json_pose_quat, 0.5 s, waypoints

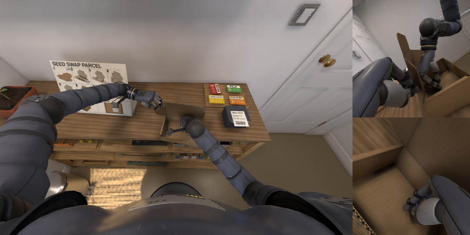R 460 -41 835, 0 1 -100, 98 17 0, 0, tips 12 50 121, 21 46 124, 2 48 123, -12 51 122, -27 53 109. L 522 93 941, -19 -59 -78, 17 76 -62, 0, tips 12 -49 121, 21 -47 124, 5 -53 125, -13 -51 122, -28 -53 109. Base. Head 0 56. Camera 120 0 1467, 56 0 -83, 0 -100 0
{"right": {"position": [0.460, -0.041, 0.835], "rotation": [0.002, -0.643, -0.766, -0.004], "gripper": 0.000, "thumb": [0.012, 0.050, 0.121], "index": [0.021, 0.046, 0.124], "middle": [0.002, 0.048, 0.123], "ring": [-0.012, 0.051, 0.122], "little": [-0.027, 0.053, 0.109]}, "left": {"position": [0.522, 0.093, 0.941], "rotation": [0.064, -0.115, -0.936, 0.325], "gripper": 0.000, "thumb": [0.012, -0.049, 0.121], "index": [0.021, -0.047, 0.124], "middle": [0.005, -0.053, 0.125], "ring": [-0.013, -0.051, 0.122], "little": [-0.028, -0.053, 0.109]}, "base": [0.000, 0.000, 0.000], "head": [0.001, 0.976]}

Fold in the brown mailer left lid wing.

{"right": {"position": [0.458, -0.042, 0.825], "rotation": [0.006, -0.642, -0.766, 0.003], "thumb": [0.021, 0.078, 0.102], "index": [0.019, 0.029, 0.114], "middle": [0.005, 0.040, 0.120]}, "left": {"position": [0.509, 0.092, 0.936], "rotation": [0.057, -0.118, -0.930, 0.343], "thumb": [0.021, -0.079, 0.102], "index": [0.019, -0.028, 0.114], "middle": [0.005, -0.041, 0.119], "little": [-0.028, -0.054, 0.109]}}
